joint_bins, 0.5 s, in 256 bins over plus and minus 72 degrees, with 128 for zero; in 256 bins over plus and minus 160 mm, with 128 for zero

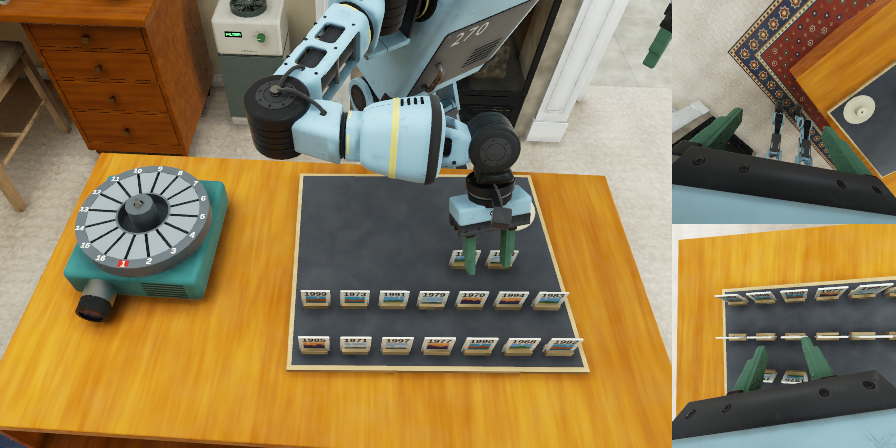R joints 102 68 -80 119 -115 82 -105, 503 -351 128, 38 -10 -92, -39 -92 -6, 48. L joints 124 37 -75 114 108 -106 80, 407 145 284, 0 0 -100, 0 -100 0, 110. Torso joints 441. Base. Camera 736 -804 818, -50 34 -80, 56 83 0

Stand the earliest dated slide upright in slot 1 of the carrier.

128 116 130 111 133 139 152 94 128 128 128 128 128 128 128 255 128 128 128 128
